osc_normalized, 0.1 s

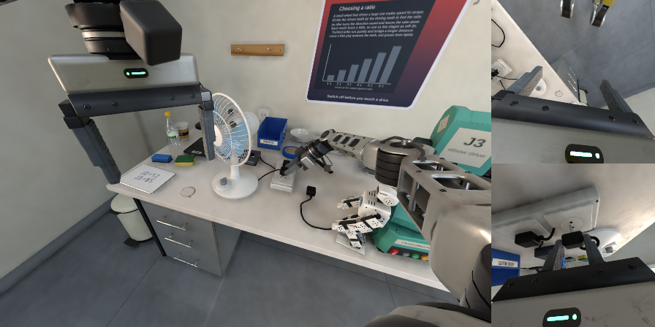R 577 -473 81, 44 45 -78, -71 70 0, 39. L 340 -28 394, 0 0 -100, 0 100 0, 110. Camera 120 -39 518, 74 -37 -56, -44 -90 0

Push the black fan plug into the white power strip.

[0.000, 0.000, 0.000, 0.000, 0.000, 0.000, 0.47, 0.000, 0.000, 0.000, 0.000, 0.000, 0.000, -1.00]
